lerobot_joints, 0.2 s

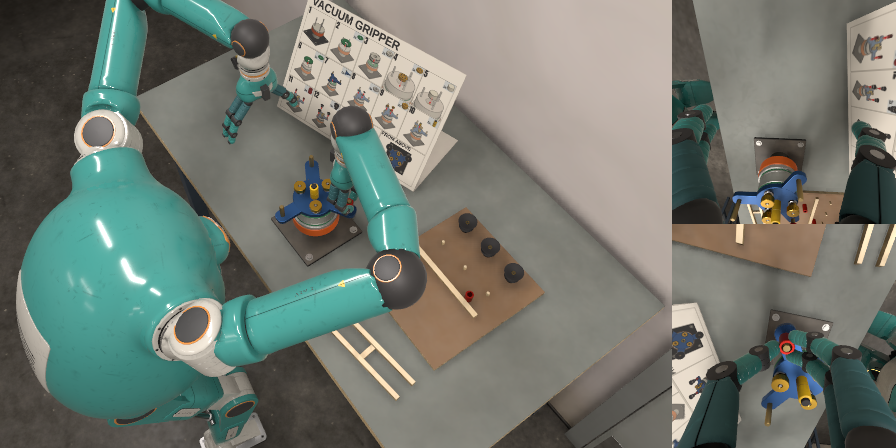R joints 128 53 -83 104 -68 88 57, 446 -56 157, 0 0 -100, -94 -34 0, 6, tips 0 -12 145, 12 13 146, -12 9 146. L joints 124 85 -79 125 -66 91 73, 384 218 164, -1 0 -100, 100 9 -1, 126, tips 0 84 140, 12 -83 141, -12 -83 141. Torso joints 420. Base. Camera 63 -672 1284, 25 44 -86, 87 -50 0
{"right_j1.pos": 127.8, "right_j2.pos": 53.2, "right_j3.pos": -82.5, "right_j4.pos": 103.7, "right_j5.pos": -68.4, "right_j6.pos": 87.7, "right_j7.pos": 57.2, "right_grip.pos": 5, "right_thumb_x.pos": 0.0, "right_thumb_y.pos": -12.2, "right_thumb_z.pos": 144.7, "right_index_x.pos": 11.5, "right_index_y.pos": 13.2, "right_index_z.pos": 146.3, "right_middle_x.pos": -11.5, "right_middle_y.pos": 8.9, "right_middle_z.pos": 146.0, "left_j1.pos": 123.7, "left_j2.pos": 84.9, "left_j3.pos": -79.3, "left_j4.pos": 125.3, "left_j5.pos": -65.7, "left_j6.pos": 90.8, "left_j7.pos": 72.6, "left_grip.pos": 100, "left_thumb_x.pos": 0.0, "left_thumb_y.pos": 83.8, "left_thumb_z.pos": 140.3, "left_index_x.pos": 11.5, "left_index_y.pos": -82.9, "left_index_z.pos": 141.3, "left_middle_x.pos": -11.5, "left_middle_y.pos": -82.9, "left_middle_z.pos": 141.2, "t1.pos": 419.7, "forward.pos": 0.0, "left.pos": 0.0, "turn_left.pos": 0.0}

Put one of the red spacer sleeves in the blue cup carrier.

{"right_j1.pos": 127.4, "right_j2.pos": 53.2, "right_j3.pos": -82.7, "right_j4.pos": 104.0, "right_j5.pos": -68.9, "right_j6.pos": 87.3, "right_j7.pos": 57.5, "right_grip.pos": 3, "right_thumb_x.pos": 0.0, "right_thumb_y.pos": -10.0, "right_thumb_z.pos": 143.9, "right_index_x.pos": 11.5, "right_index_y.pos": 11.4, "right_index_z.pos": 146.0, "right_middle_x.pos": -11.5, "right_middle_y.pos": 7.7, "right_middle_z.pos": 145.2, "left_j1.pos": 123.7, "left_j2.pos": 84.9, "left_j3.pos": -79.3, "left_j4.pos": 125.3, "left_j5.pos": -65.7, "left_j6.pos": 90.8, "left_j7.pos": 72.6, "left_grip.pos": 100, "left_thumb_x.pos": 0.0, "left_thumb_y.pos": 84.3, "left_thumb_z.pos": 140.6, "left_index_x.pos": 11.5, "left_index_y.pos": -82.3, "left_index_z.pos": 141.5, "left_middle_x.pos": -11.5, "left_middle_y.pos": -82.6, "left_middle_z.pos": 141.6, "t1.pos": 419.7, "forward.pos": 0.0, "left.pos": 0.1, "turn_left.pos": 0.0}
